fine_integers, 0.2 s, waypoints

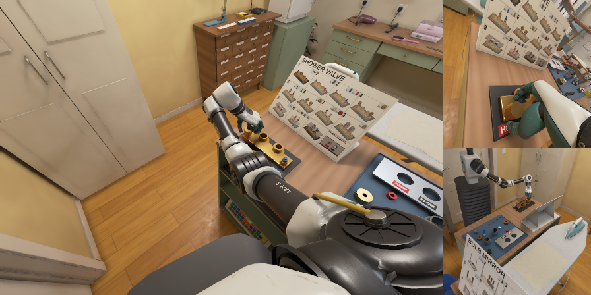R 536 -388 67, 0 1 -100, -40 -91 -1, 48, tips 14 16 124, 24 78 126, 6 79 125, -10 41 60, -21 40 55. Base. Head -25 50. Camera 67 -36 642, 57 -27 -77, -42 -91 0
53597,-38775,6691,-30666,6482,-38,4800,1443,1577,12435,2351,7820,12574,609,7934,12526,-976,4121,6040,-2142,4019,5500,0,0,0,-4366,8733

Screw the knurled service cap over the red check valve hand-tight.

53492,-38789,6710,-31403,-858,33,4668,1459,1516,12431,2345,7771,12575,639,7738,12524,-976,3921,6440,-2094,3959,5781,-8,8,-3,-4354,8731
